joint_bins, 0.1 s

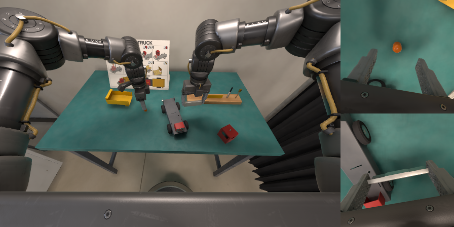R joints 113 14 -112 99 -71 19 -14, 524 -114 122, 0 0 -100, 13 -99 1, 91. L joints 107 15 -118 88 -67 17 82, 570 150 65, 0 -1 -100, 99 17 0, 64. Torso joints 706. Base. Head 0 52. Camera 126 0 535, 62 0 -79, 0 -100 0

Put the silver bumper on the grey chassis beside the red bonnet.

129 126 133 142 129 125 140 189 128 128 128 128 128 128 128 149 127 128 128 128 128 128
